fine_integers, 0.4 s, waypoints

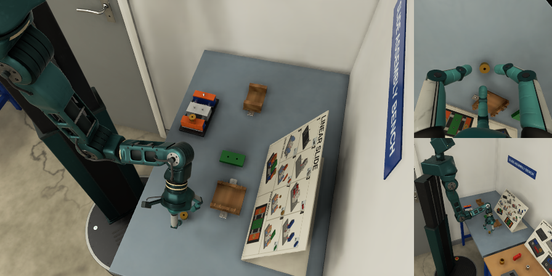R 361 168 61, 0 0 -100, -70 71 0, 50, tips 0 -33 152, 29 17 153, -29 17 152. Base. Camera 791 79 1128, -49 23 -84, 51 86 -6
36094,16757,6066,-11868,29061,-7,4981,0,-3304,15205,2887,1667,15252,-2878,1661,15243,0,0,0

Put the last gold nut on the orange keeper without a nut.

35882,16997,2008,-11993,29021,0,5029,0,-3316,15189,2896,1652,15258,-2895,1652,15238,6,0,5
